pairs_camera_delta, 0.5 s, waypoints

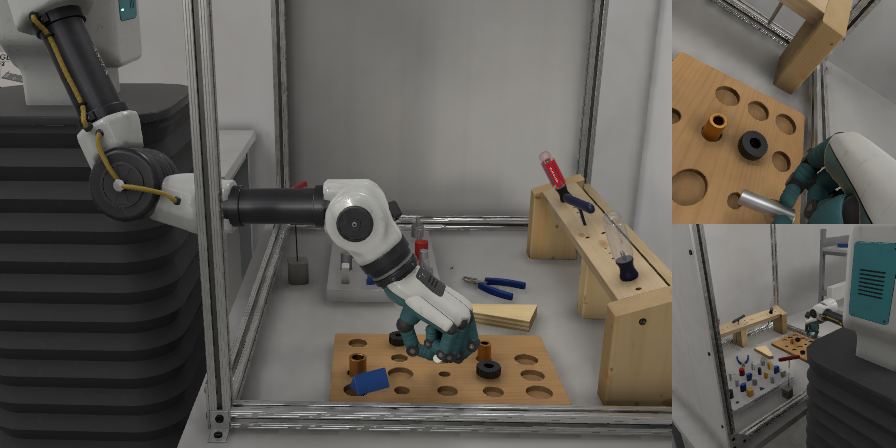R 131 179 996, 0 94 35, 96 10 -26, 1, tips 17 34 106, 19 56 108, 7 45 64, -10 42 57, -22 41 52. Base. Camera 1315, -1 -95 -32

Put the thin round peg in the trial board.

position x=-5 y=-11 z=-1 rotation rx=-12.3 ry=+4.0 rz=+4.8 grip=-1 thumb thumb_x=+0 thumb_y=+3 thumb_z=-2 index index_x=+1 index_y=-3 index_z=-2 middle middle_x=+0 middle_y=+0 middle_z=+0 ring ring_x=+0 ring_y=+0 ring_z=+0 little little_x=+0 little_y=+0 little_z=+0 | base forward=+0 left=+0 turn_left=+0.0
